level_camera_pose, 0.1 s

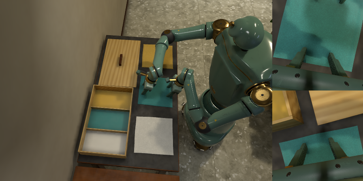R 50 1141 694, -30 95 4, 12 0 99, 60. L 212 1141 676, -37 93 4, 11 0 99, 60. Base. Camera 1958, 0 86 51, 100 0 0
R512785423470595504512500599060 L553785419463593504511500599060 B500500500

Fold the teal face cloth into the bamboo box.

R512786423470595504512500599060 L553786419463593504511500599060
